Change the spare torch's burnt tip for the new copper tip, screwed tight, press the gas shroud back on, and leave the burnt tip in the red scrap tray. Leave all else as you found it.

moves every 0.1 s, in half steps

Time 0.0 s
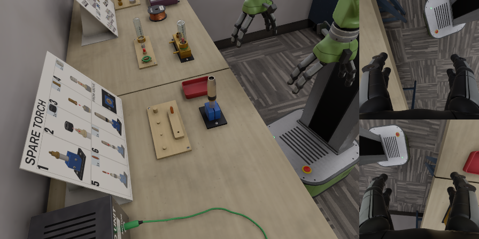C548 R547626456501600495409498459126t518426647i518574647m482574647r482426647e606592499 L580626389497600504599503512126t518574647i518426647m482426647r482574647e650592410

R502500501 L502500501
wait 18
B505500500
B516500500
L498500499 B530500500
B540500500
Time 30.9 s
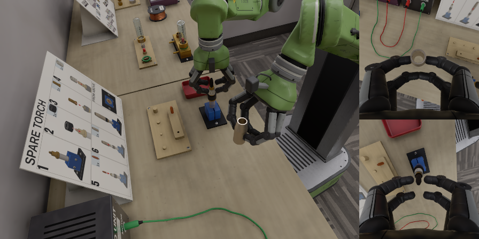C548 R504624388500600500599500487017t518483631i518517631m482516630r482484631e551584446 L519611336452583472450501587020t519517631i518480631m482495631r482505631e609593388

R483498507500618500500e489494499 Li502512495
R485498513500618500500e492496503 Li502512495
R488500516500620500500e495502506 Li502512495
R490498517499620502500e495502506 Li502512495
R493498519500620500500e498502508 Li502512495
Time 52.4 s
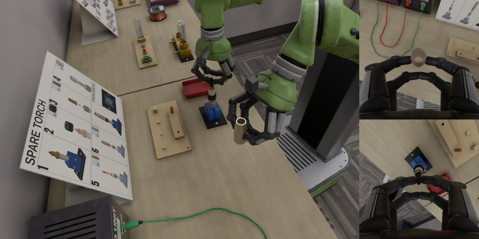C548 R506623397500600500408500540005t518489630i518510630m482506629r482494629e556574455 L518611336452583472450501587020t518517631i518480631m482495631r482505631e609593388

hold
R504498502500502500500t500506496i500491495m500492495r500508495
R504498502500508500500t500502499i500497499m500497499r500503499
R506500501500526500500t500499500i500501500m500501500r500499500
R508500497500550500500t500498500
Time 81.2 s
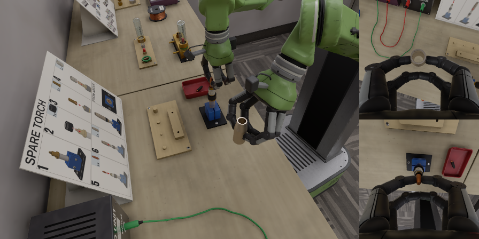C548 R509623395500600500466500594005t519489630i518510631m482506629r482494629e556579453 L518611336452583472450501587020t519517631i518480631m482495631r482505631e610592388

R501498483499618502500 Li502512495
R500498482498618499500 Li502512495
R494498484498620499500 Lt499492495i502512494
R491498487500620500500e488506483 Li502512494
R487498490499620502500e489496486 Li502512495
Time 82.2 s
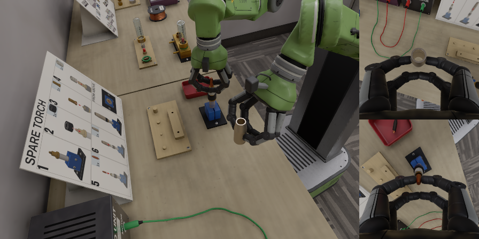C548 R503623388500600500593500463005t519489630i518510631m482506629r482494629e550583446 L518611336452583472450501587020t518517631i518480631m482495631r482505631e610591388

R485498513500618500500e492498503 Li502512495
R488498516500618500500e493500506 Li502512495
R491498518500620500500e496498509 Li502512495
R495498520499620502500e501498512 Li502512495e495508497
R500498522499620502500e505500513 Li502512495
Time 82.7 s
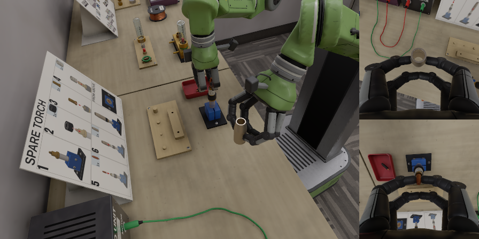C548 R500624392500600500510500401005t519489630i518510631m482506629r482494629e549583447 L518611336452583472450500587020t518517631i518480631m482495631r482505631e610591388

R503498521500620500500e505502513 Li502512495
R508500521500618500500e504504511 Li502512495
R513498519500618500500e509500513 Li502512495e498502499
R515498516500620500500e508502511 Li502512495
R518500513498616499500e509508509 Li502512495
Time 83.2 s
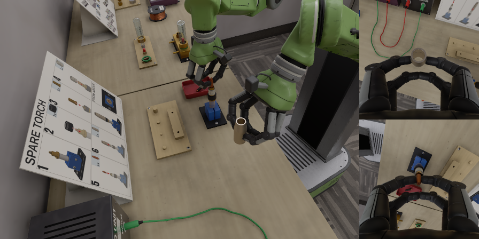C548 R501624396500600500423500436005t519489630i518510631m482506629r482494629e551584451 L518611336452583472450501587020t518517631i518480631m482495631r482505631e610592388

R515498510500596500500 Li502512495
R513498506500572500500 Li502512495
R509498504500540500500 Li502512495
Li502512495
Lt500492496i502512495
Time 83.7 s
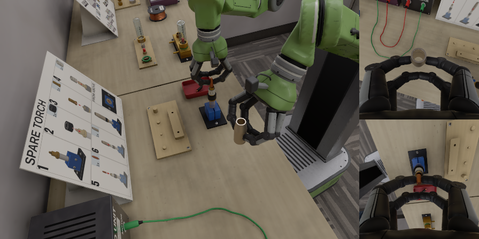C548 R504624398500600500401500486005t519490630i518510631m482506629r482494629e553586452 L518611336452583472450501587020t518517631i518480631m482495631r482505631e609592388

R502498501500500500500 Li502512495
Li502512495
Li502512495
Rt500505497i500490494m500492496r500507496 Li502512495
R501498503500498500500t500502499i500496498m500497499r500503499 Li502512495
R501498503500492500500t500499500i500501500m500501500r500499500 Li502512495
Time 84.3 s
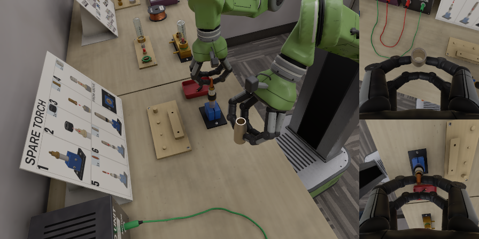C548 R504624398500600500401500486006t519489630i518510631m482506630r482494629e553586452 L518611336452583472450501587020t518517631i518480631m482495631r482505631e609592388

R499498502500474500500t500499500 Li502512495
R494500499500450500500t500498500i500502500m500502500r500498500 Li502512495
R488500497500420500500t500498500i500502500m500502500r500498500 Li502512495
R487498494500394500500t500495500i500505500m500507500r500493500 Li502512495
R489498490500384500500t500497499i500504499m500507500r500492500 Li502512495
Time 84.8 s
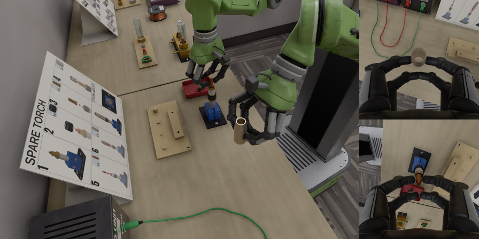C548 R501624396500600500424500435013t519485631i518514631m482510630r482491630e551583451 L518611336452583472450501587020t518517631i518480631m482495631r482505631e609592388

R491498487500380500500t499498500r500494501 Li502512495
R494498484500380500500i500500499m500503501 Li502512495
R499498484500382500500r500498501 Li502512495
R504498482498382499500 Li501512495
R508498484500380500500 Li501512495
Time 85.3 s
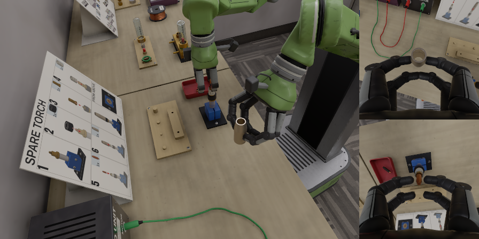C548 R500624392500600500523500403017t518483631i518516630m482516631r482484631e550577449 L518611336452583472450501587020t518517631i518480631m482495631r482505631e609592388

R510498485499380502500 Li501512495
R512498488499380502500 Li501512495
R517498493500380500500 Li501512495
R520498496500382500500 Li501512495
R521498499500382500500 Li501512495
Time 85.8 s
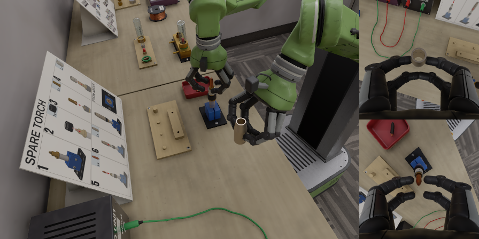C548 R504624388500600500597500476017t518483631i518516630m482516631r482484631e552572448 L518611336452583472450501587020t518517631i518480631m482495631r482505631e610592388

R519500502500380500500 Li501512495
R519500507500380500500e510500507
R520498509500380500500e509506509
R517498515500380500500e509508509
R515498516500380500500e508510511 Le498498499
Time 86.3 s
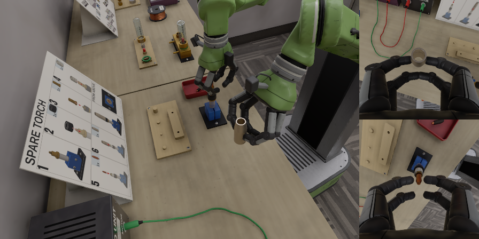C548 R508623390500600500566500575017t518483631i518516630m482516631r482484631e555572450 L518611336452583472450501587020t518517631i518480631m482495631r482505631e609592388

R510500520500382500500e507510512
R506498520500380500500e504512511 Le498496499
R501498521502380501500e502506510
R497500521502380501500e498510508 Le500496500
R493498519500380500500e497504507
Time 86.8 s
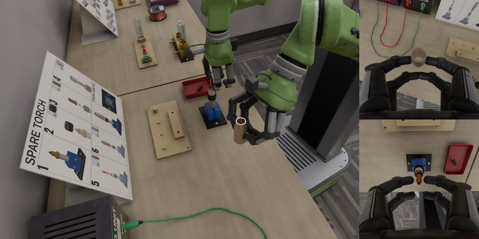C548 R509623394500600500474500596017t518483631i518516630m482516631r482484631e557574454 L518611336452583472450500587020t518517631i518480631m482495631r482505631e610591388

R491500518501384498500e495504506 Le496506498
R491498514500404500500
R493500510500432500500
R496498505500460500500
R499498502500482500500
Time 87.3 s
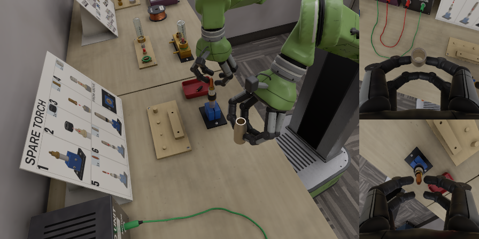C548 R507624397500600500411500545017t518483631i518516630m482516631r482484631e556574455 L518611336452583472450501587020t518517631i518480631m482495631r482505631e609592388

hold
hold
Rt500503500i500498500m500497500r500503500
R501500503500504500500t500506500i500496500m500495500r500505500
Ri500496501m500495500r500505500e497512496 Le498498499
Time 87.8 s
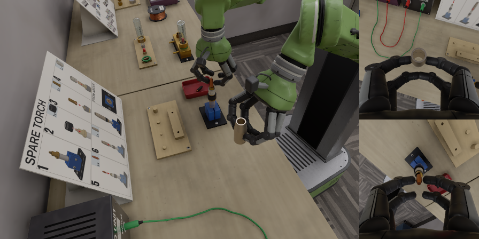C548 R507624397500600500409500542010t518487631i518514630m482513631r482487631e556574455 L518611336452583472450501587020t518517631i518480631m482495631r482505631e609592388

Rt500504500i500496501m500495500r500505500
Rt500498500i500495500m500495500r500505500
R501498503500502500500i500499500m500495500r500505500
Ri500500499m500495500r500505500
R504498502500506500500t500503498i500496497m500498498r500502498
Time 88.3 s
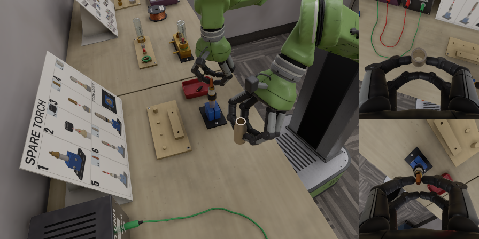C548 R506624397500600500410500543009t518486631i518512631m482507631r482493631e556575455 L518611336452583472450501587020t518517631i518480631m482495631r482505631e609592388

R507498499499524502500t500507497i500491495m500494495r500506495
R511500496499548502500t500510495i500486493m500489492r500511492
R512498493500580500500
R512498488500606500500i500486493
R510498485500616500500
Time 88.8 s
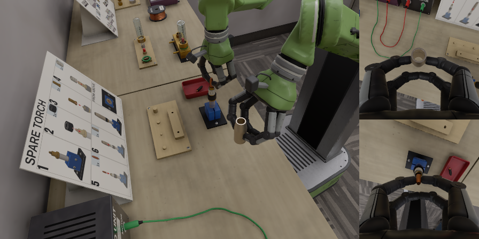C548 R509624395500600500456500590005t518489630i518510631m482506629r482494629e556578454 L518611336452583472450501587020t518517631i518480631m482495631r482505631e609592388

R508498484500618500500
R501500483500618500500
R498500481497620501500
R494498484497620501500
R491500487500620500500e486502482
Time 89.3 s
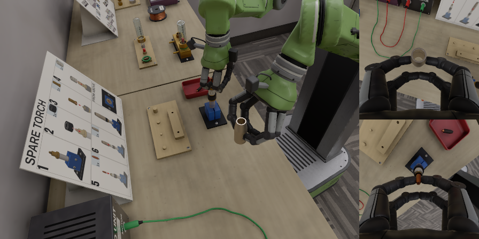C548 R509624391499600500550500587005t518489630i518510631m482506629r482494629e554584449 L519611336452583472450501587020t518517631i518480631m482495631r482505631e609592388

R487500490500620500500e489492486
R484500492500618500500e487494490
R484498497497618501500e485504490 Le498502499
R482498500497620501500
R482500505499620502500e486502496
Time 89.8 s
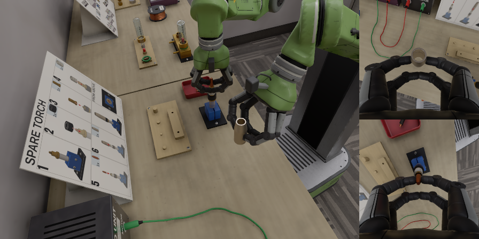C548 R504624388500600500599500484005t518489630i518510631m482506629r482494629e551584446 L518611336452583472450501587020t518517631i518480631m482495631r482505631e610592388

R482500509500620500500e491492500 Le498500499
R484500515500620500500e490500502 Le496500498
R488498516499620502500e493504506
R491498520499618502500e496504509
R496500522497618501500e498504510
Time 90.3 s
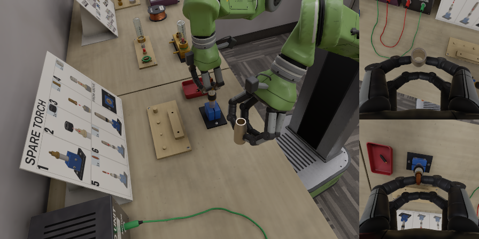C548 R500624391500600500532500405005t518489630i518510631m482506629r482494629e549583447 L518611336452583472450501587020t518517631i518480631m482495631r482505631e610591388

R500500522498620499500e499504511
R505500522500620500500e505498513 Le495506497
R508500521500618500500e507500512
R513500519500618500500e509498513 Le496504498
R516500517500620500500e512498512 Le496502498
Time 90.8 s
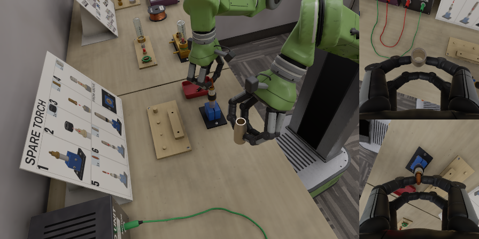C548 R501624396500600500430500428005t518489630i518510631m482506629r482494629e551584451 L518611336452583472450501587020t518517631i518480631m482495631r482505631e609592388

R518500513500616500500e511506510
R517500510500596500500
R514500507500572500500
R510500502500540500500
hold
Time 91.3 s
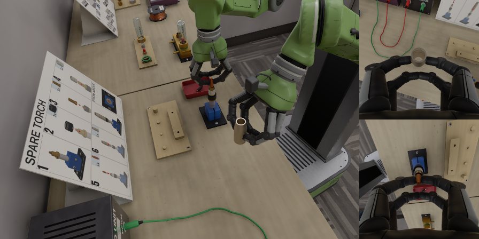C548 R504624398499600500401499487005t518489630i518510631m482506629r482494629e553586452 L518611336452583472450501587020t518517631i518480631m482495631r482505631e609593387

hold
hold
Rt500506497i500489494m500492496r500508496
R502498501500494500500t500502499i500496498m500497499r500503499
R499498502500474500500t500499500i500501500m500501500r500499500
R496500500500448500500t500499500
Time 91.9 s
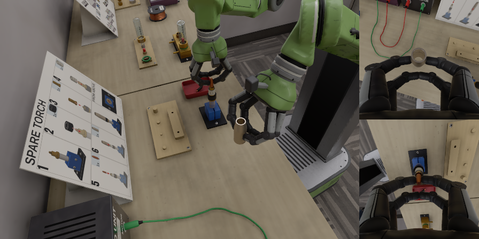C548 R504624398500600500402500479007t518488631i518511631m482506630r482493630e553586452 L518611336452583472450501587020t518517631i518480631m482495631r482505631e609593387

R491500496500418500500t500498500i500501500m500502500r500498500
R486498491500394500500t500497500i500501500m500502500r500498500
R487498490500382500500t500495500i500504500m500507500r500493500
R490498489500380500500t500497500i500504499m500508500r500493500
R493498486499382502500
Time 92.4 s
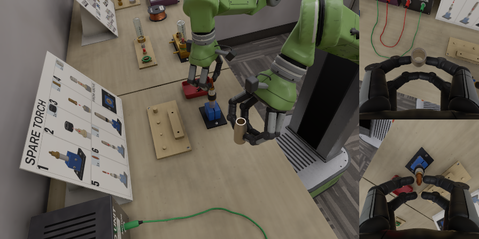C548 R501624395500600500449500414015t518484631i518515631m482511630r482488630e551581450 L518611336452583472450501587020t518517631i518480631m482495631r482505631e609593387

R499498484499382502500m500503501r500497501
R503496484499380502500
R506498483500380500500m500501501
R510498485500380500500t501500500
R513498486500382500500
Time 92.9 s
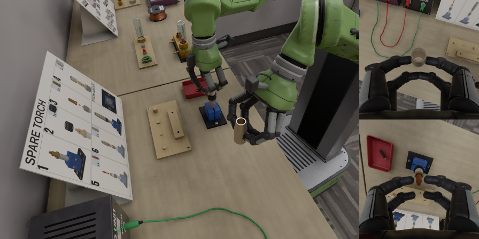C548 R501624390500600500562500422017t518483631i518517631m482516631r482484631e550575448 L518611336452583472450501587020t518517631i518480631m482495631r482505631e609593387

R518498491500382500500
R520498496499380502500
R521498499500380500500
R521498503500382500500i500499500e510498502
R519500507500380500500e510508507 Le498496499
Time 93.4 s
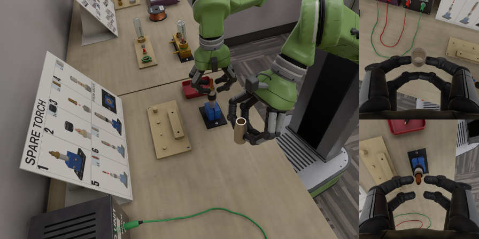C548 R506624388500600500598500519017t519483631i518517631m482516631r482484631e553571448 L518611336452583472450501587020t518517631i518480631m482495631r482505631e609593387

R519500511500380500500e511512510
R515498514500380500500e511506510
R514500518500380500500e508508511
R509498518500382500500e506508510
R506498520500382500500e506508512
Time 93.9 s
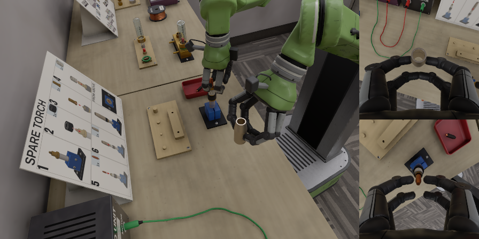C548 R509624392500600500528500596017t519483631i518516630m482516631r482484631e556574452 L518611336452583472450501587020t518517631i518480631m482495631r482505631e609593387

R501498521502380501500e503506512
R497498521502380501500e500508509 Le498498499
R495500520500380500500e498506508 Li499512495
R491500518500384500500e496506505 Li499512495e498496499
R491500514500406500500e496498503 Li499512495
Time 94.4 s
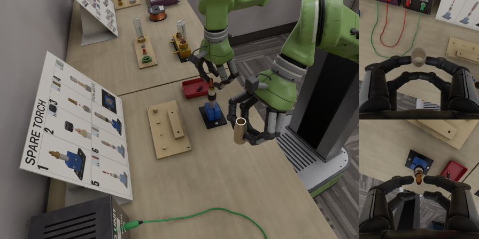C548 R508624396499600500428500569017t519483631i518516630m482516631r482484631e557576455 L518611336452583472450501587020t518517631i518480631m482495631r482505631e609592387

R494498508500432500500e494494499 Li499512495
R496498505500460500500 Li499512495
R498500504500482500500 Li499512495
Li499512495
Li499512495
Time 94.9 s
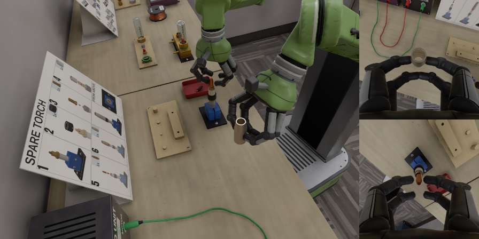C548 R506624397500600500409500541017t519483631i518516630m482516631r482484631e556575455 L518611336452583472450501587020t518517631i518480631m482495631r482505631e609592388

Li498512495
Li498512495
Rt500503500i500497500m500497500r500503500 Li498512495
R502498501t500505500i500495500m500495500r500505500 Li498512495
R502496501502502501500i500495500m500495500r500505500 Li498512495
Rt500504500i500495500m500495500r500505500 Li498512495
R504498502500502500500t500501500i500500499m500495500r500505500 Li498512495
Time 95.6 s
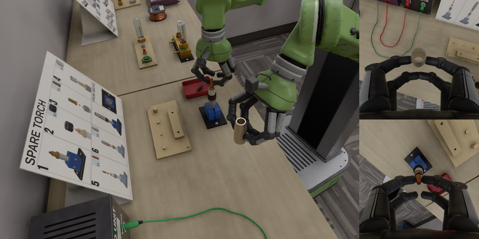C548 R506624397499600501409499542007t519488631i518512631m482510631r482490631e556575455 L518611336452583472450501587020t518517631i518480631m482495631r482505631e609592388

Rt500498500m500495500r500505500 Li498512495
R503500504500502500500t500500499i500499499r500503499 Li498512495
R501500503500502500500t500503498i500493497m500496497r500503497 Li498512495
R502498501500506500500t500507497i500489495m500492494r500507495 Li498512495
R505498498500524500500t500508495i500487493m500490492r500510493 Li498512495
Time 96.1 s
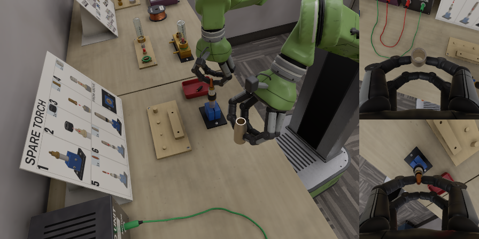C548 R507624397500600501411500546006t519489630i518510630m482506629r482494629e556575455 L518611336452583472450501587020t518517631i518480631m482495631r482505631e610592388

R508498497500548500500 Li498512495
R512498493500580500500t500508496i500487493m500490494r500510494 Li498512495
R512498488499606502500 Li498512495
R510498485499616502500 Li498512495
R506498483500618500500 Li498512495
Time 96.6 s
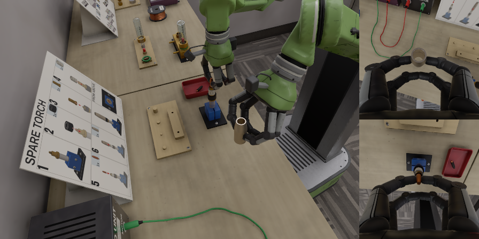C548 R509624394500600501476499597005t519489630i518510630m482506629r482495628e556579453 L518611336452583472450501587020t518517631i518480631m482495631r482505631e609592388

R501498483500620500500 Li498512495
R500498482499620502500 Li498512495
R494498484499618502500e490510484 Li498512495
R491498487497620501500e485504484 Li498512495e498498499
R487498490499620502500e485502484 Li498512495e498496499
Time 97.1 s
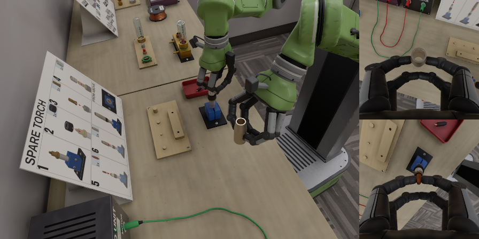C548 R508624389500600500575500566005t519489630i518510630m482506629r482495628e554583448 L518611336452583472450501587020t518517631i518480631m482495631r482505631e610592388

R486498493500618500500e485502486 Li498512495e498496499
R484498497500620500500 Li498512495
R482498500499620502500e487500494 Li498512495
R482498505499620502500e488498497 Li498512495
R484498510499618502500e489502499 Lt501492495i498512495e496500498
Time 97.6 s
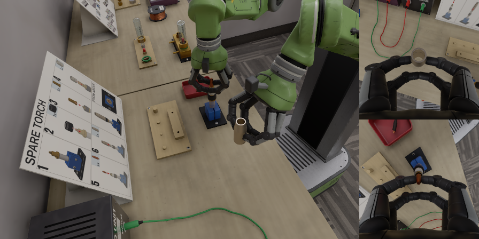C548 R503624388500600501593500463005t519489631i518510630m482506629r482495628e550583446 L518611336452583472450501587020t518517631i518480631m482495631r482505631e610591388

R487498514499620502500e490502502 Li498512495
R488498516500620500500e493498506 Lt500492495i498512495
R493500519500620500500e496498509 Li498512495
R497498521499618502500e499500511 Li498512495
R500498522499618502500e505500513 Li498512495e495508497
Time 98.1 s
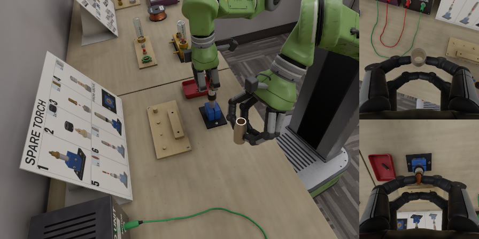C548 R500624392500600500511500401005t519489631i518510631m482506629r482495628e549583447 L518611336452583472450501587020t518517631i518480631m482495631r482505631e610591388

R505500522500620500500e505502513 Li498512495
R508500520500620500500e506502512 Li498512495
R513498519500620500500e507504512 Li498512495
R516498517500618500500e508508511 Li498512495
R518500513500614500500e511510510 Li498512495
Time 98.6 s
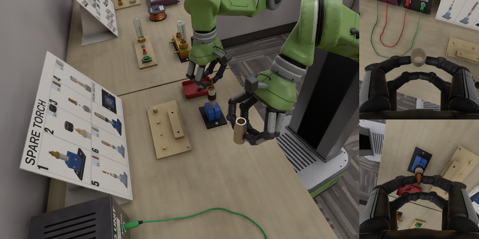C548 R502624397500600500417500445005t519490631i518511631m482506629r482495628e551584451 L518611336452583472450501587020t518517631i518480631m482495631r482505631e610592388

R516500508500598500500 Li498512495
R514500504500572500500 Li498512495
R510498502500540500500 Li498512495
Li498512495
Li498512495
